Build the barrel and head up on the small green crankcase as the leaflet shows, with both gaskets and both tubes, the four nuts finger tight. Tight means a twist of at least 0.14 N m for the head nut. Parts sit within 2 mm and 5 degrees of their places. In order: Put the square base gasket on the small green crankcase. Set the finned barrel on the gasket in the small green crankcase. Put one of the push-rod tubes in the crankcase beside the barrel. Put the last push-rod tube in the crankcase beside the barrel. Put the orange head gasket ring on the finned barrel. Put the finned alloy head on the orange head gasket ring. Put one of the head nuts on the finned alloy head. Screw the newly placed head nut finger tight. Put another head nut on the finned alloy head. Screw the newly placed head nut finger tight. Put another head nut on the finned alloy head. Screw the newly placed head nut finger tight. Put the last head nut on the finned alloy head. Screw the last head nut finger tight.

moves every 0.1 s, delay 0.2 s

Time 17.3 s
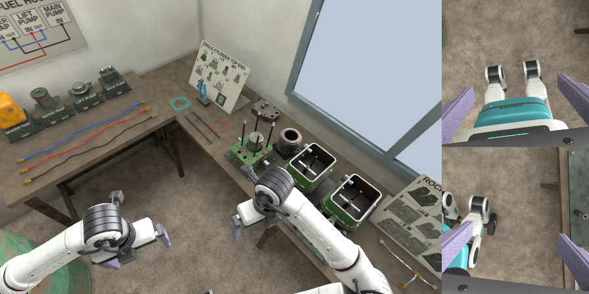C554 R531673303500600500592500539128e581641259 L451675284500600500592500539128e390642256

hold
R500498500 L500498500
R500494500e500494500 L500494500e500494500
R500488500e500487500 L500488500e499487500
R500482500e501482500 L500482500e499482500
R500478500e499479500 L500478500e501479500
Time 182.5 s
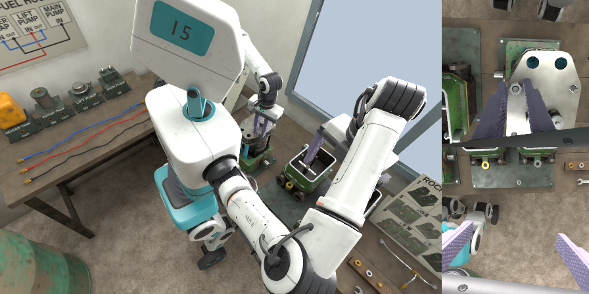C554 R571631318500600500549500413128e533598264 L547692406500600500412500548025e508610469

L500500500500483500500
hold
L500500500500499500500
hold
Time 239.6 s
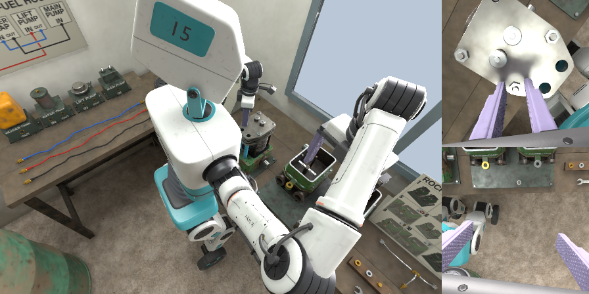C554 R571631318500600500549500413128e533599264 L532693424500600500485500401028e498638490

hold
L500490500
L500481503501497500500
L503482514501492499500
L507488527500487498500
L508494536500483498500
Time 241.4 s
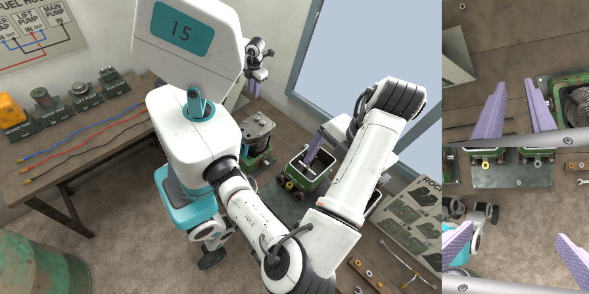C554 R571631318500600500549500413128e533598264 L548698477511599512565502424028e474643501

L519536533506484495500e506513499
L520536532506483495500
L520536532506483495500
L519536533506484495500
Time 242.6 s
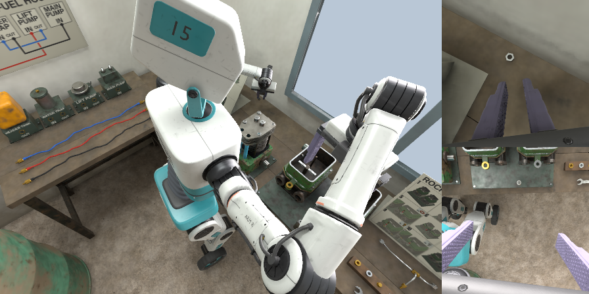C554 R571631318500600500549500413128e533598264 L569745523508589544598501481025e492664493

L506518517504495498500
L504509509
hold
hold
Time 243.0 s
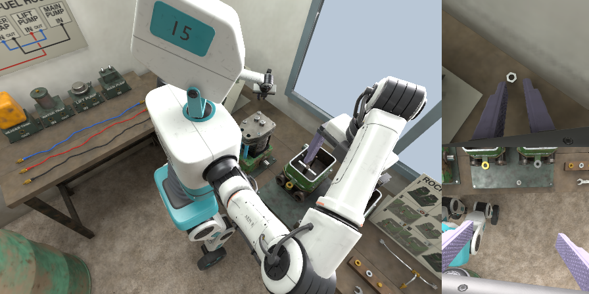C554 R571631318500600500549500413128e533598264 L571753532505587549599500489025e498669487

L500500499
L500501500
L499504505501500500500
L498507510
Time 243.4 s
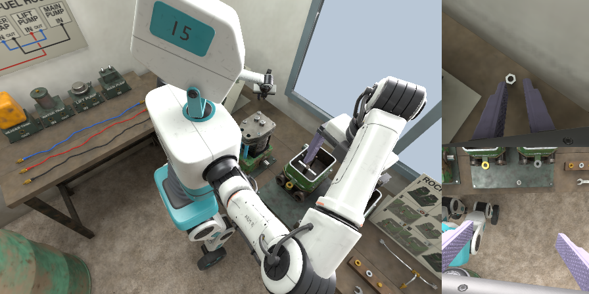C554 R571631318500600500549500413128e533598264 L571753532506587550599500489025e498669487

L497510512501500500500
L498511511
L500510508
L501509506
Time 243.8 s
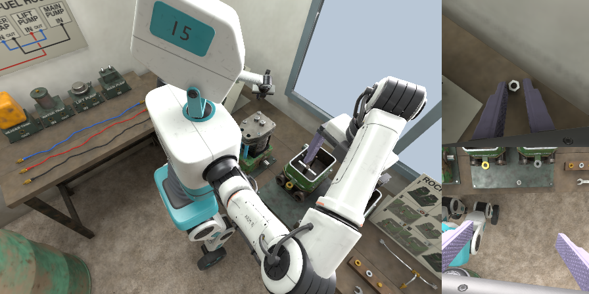C554 R571631318500600500549500413128e533598264 L570757537506586551599500489025e499671486

L500506504
hold
hold
hold
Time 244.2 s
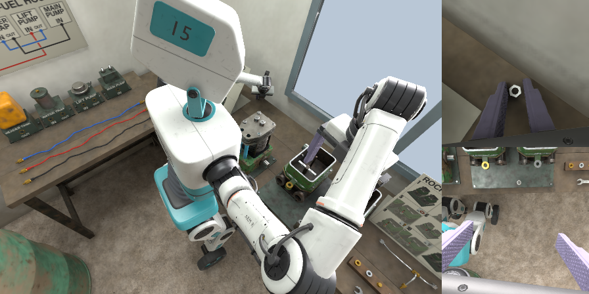C554 R571631318500600500549500413128e533598264 L570760538506586551599500489025e500673484

L500500500501500500475
hold
hold
hold
hold
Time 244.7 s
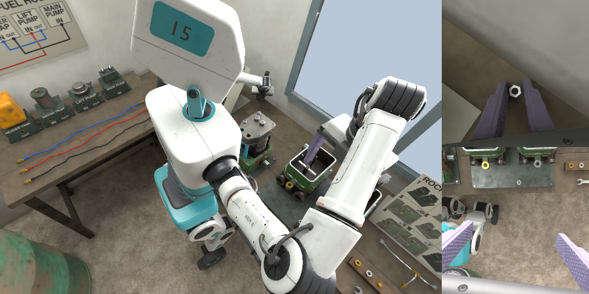C554 R571631318500600500549500413128e533598264 L570760538506585552599500489016e500673484

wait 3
L500491496
L499482489
L499474480499501500500
L500470472499502500500
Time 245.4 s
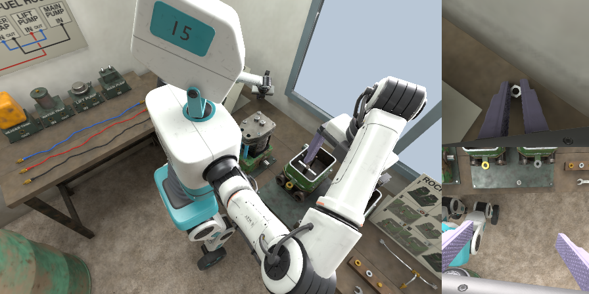C554 R571631318500600500549500413128e533598264 L570756536506585552599500489016e498670487

L501467465500503501500
L501466461500503501500
L501464460499503501500
L501463460499504500500
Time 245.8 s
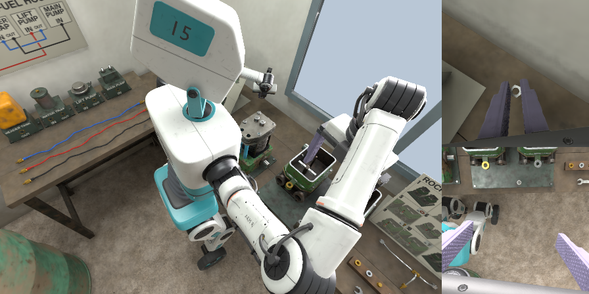C554 R571631318500600500549500413128e533598264 L570742522508585551599500484016e493663492

L502464460500505500500
L504464460500506501500
L505463461499507501500
L505462461499508501500
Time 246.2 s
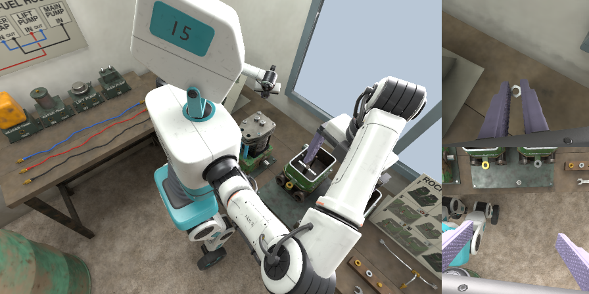C554 R571631318500600500549500413128e533598264 L571726504513585551597500476016e492656494

L505462461500509500500
L506463461500509500500
L506463461500508501500
L505463461500508501500
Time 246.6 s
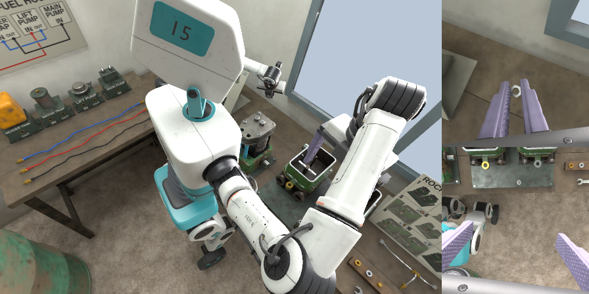C554 R571631318500600500549500413128e533598264 L573709488519585548593499464016e495649492

L505463461500509500500
L504464460499509500500
L502468458499509500500e513476487
L499473455500509501500e514472484
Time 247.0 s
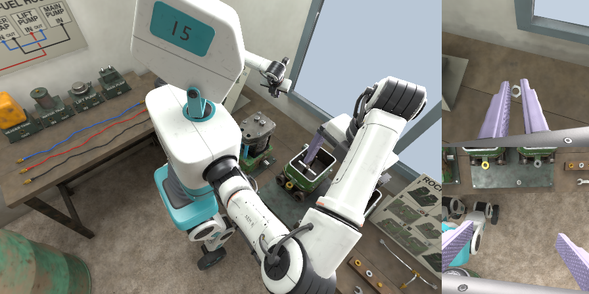C554 R571631318500600500549500413128e533598264 L575693470525586545588500452016e501641488

L495479452500509501500e512468482
L491486450500508500500e511468480
L488493449500507500500e511472479
L486497449499507500500
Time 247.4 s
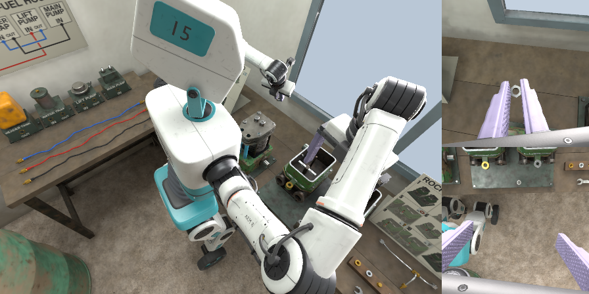C554 R571631318500600500549500413128e533598264 L573684449531585542581500441016e506627480

L485500450499508500500e513485478
L486503453499507501500e512483476
L489507465500504501500
L493511478
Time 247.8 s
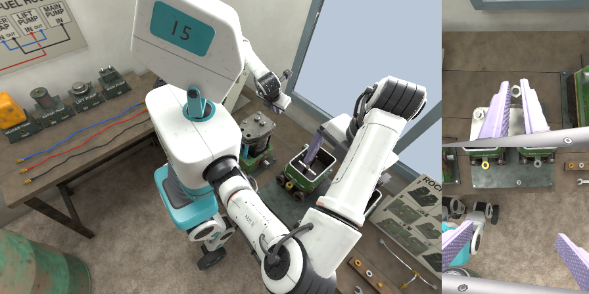C554 R571631318500600500549500413128e533598264 L567683428535586538574500432016e512619470

L496509490
hold
hold
hold
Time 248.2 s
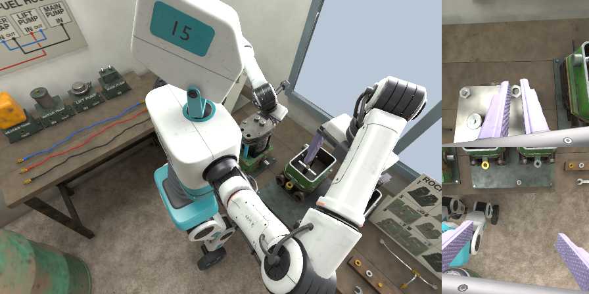C554 R571631318500600500549500413128e533598264 L565687422535586538573500432016e515620466

L501504500
L501508501
L501509501
L500507500
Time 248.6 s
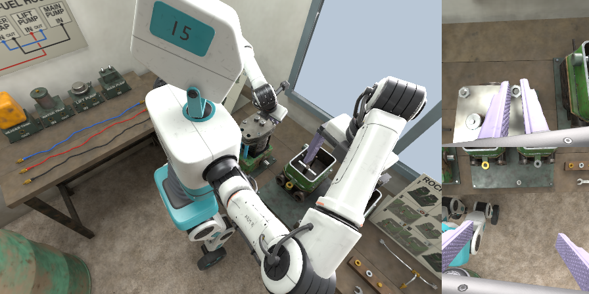C554 R571631318500600500549500413128e533598264 L565688422535586538573501432016e515620466

L500504500
hold
hold
L500501501500500500515
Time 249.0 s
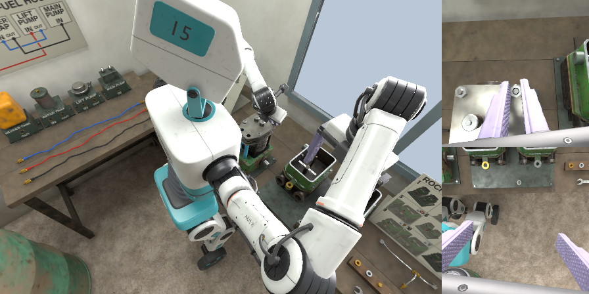C554 R571631318500600500549500413128e533598264 L565690422535586538573500431016e516621466

L500501501500500500509
hold
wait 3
L500500499498500501500
L500500499495500504500
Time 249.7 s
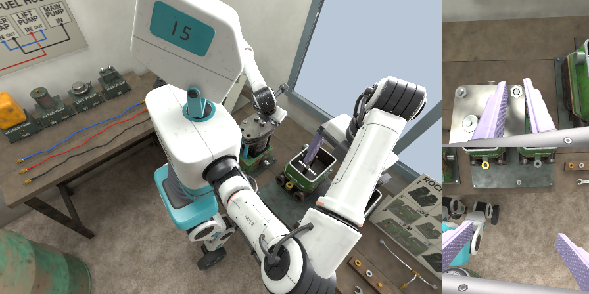C554 R571631318500600500549500413128e533598264 L565690422535586538573500432025e516622466

L500501499492500507500
L500502499489500510500
L499502499488500511500
L499501499488500511500
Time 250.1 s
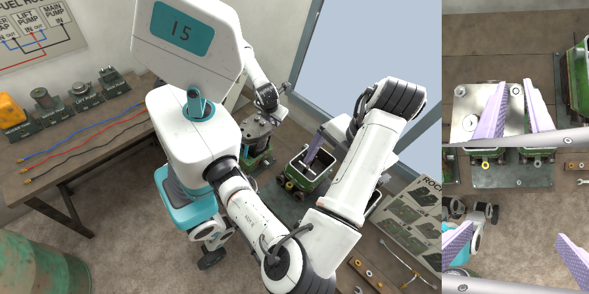C554 R571631318500600500549500413128e533598264 L565691422528591530573500432025e514624470

L498501498487500512500
L499501498487500512500
L499501499489500510500
L499501500491500508500
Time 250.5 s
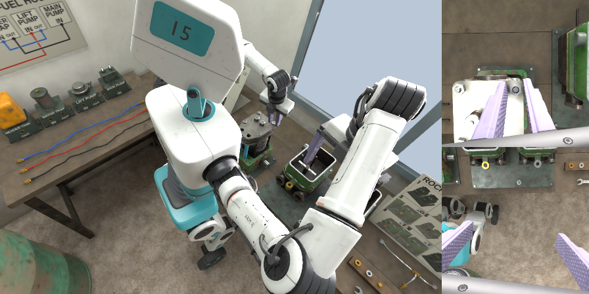C554 R571631318500600500549500413128e533598264 L564691421511599511573500432025e513629474

L499501499494489505500
L500500500498469502500
L500500500500455501500
L500500500500450500500
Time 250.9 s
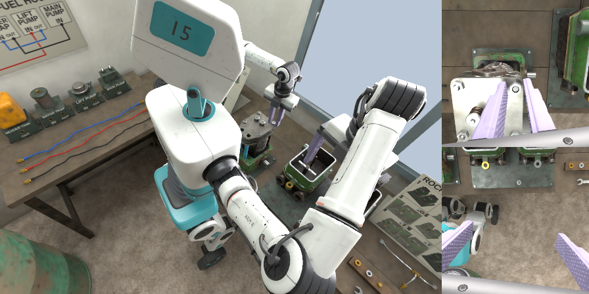C554 R571631318500600500549500413128e533598264 L564692421500600500581500442025e513632475

L500500500500449500500e497491500
L500500500500450500500
L500500500500450500500
L500500500500450500500
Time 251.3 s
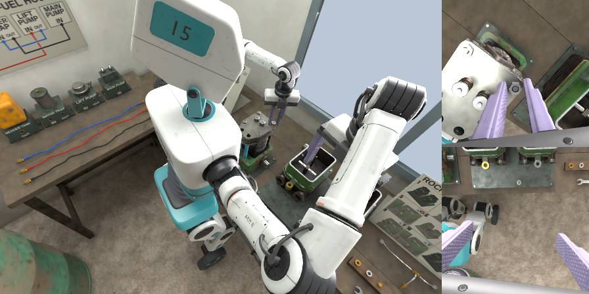C554 R571631318500600500549500413128e533598264 L564692421500600500598500522025e512628475

L500500500500450500500
L500500500500450500500
L500500500500449500500
L500500500501449500500e497488498
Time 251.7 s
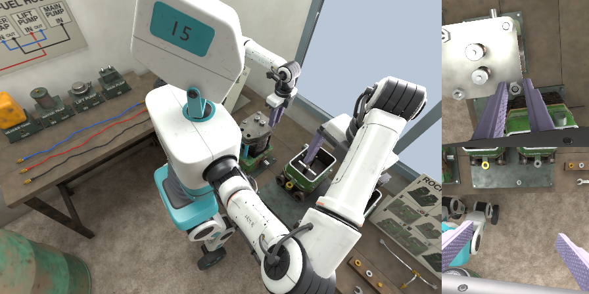C554 R571631318500600500549500413128e533598264 L564692421500600500563501577025e511626474

L500500500501450500500
L500499499500450500500
L500500500500450500500
L500500501500450500500
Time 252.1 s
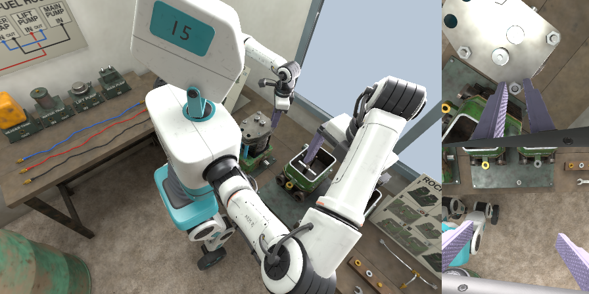C554 R571631318500600500549500413128e533598264 L564692421500600500483500598025e511621473

L500500500500450500500
L500500500500450500500
L500500500500450500500
L500500500500450500500e497486494
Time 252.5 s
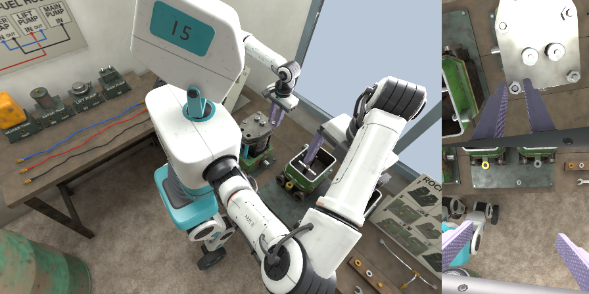C554 R571631318500600500549500413128e533598264 L564692421500600500426500567025e510618472

L500500500500449500500
L500499500501449500500
L500500500500461500500
L500500500500482500500
